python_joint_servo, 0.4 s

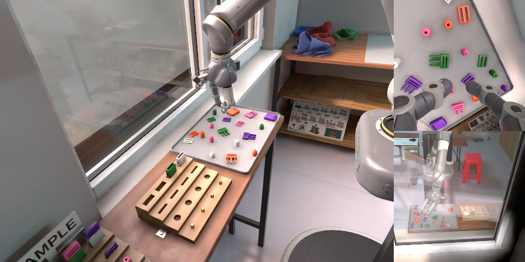R joints -29 24 -37 110 -7 52 17, 584 -59 112, 9 -17 -98, 76 -62 18, 19, tips 0 -22 176, 30 124 157, 0 20 178, -30 125 157. Torso joints 730. Camera 271 692 552, 40 -72 -56, -90 -44 -8
arm.servo_j([-0.506, 0.420, -0.637, 1.915, -0.118, 0.904, 0.298])
arm.gripper.move(0.019)
arm.move_thumb(0.000, -0.022, 0.176)
arm.move_index(0.030, 0.124, 0.157)
arm.move_middle(0.000, 0.020, 0.178)
arm.move_ring(-0.030, 0.125, 0.157)
torso.move(0.730)

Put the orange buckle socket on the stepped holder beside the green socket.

arm.servo_j([-0.425, 0.562, -0.635, 1.755, -0.276, 1.101, 0.096])
arm.move_thumb(0.000, -0.023, 0.176)
arm.move_index(0.030, 0.125, 0.158)
arm.move_ring(-0.030, 0.124, 0.157)
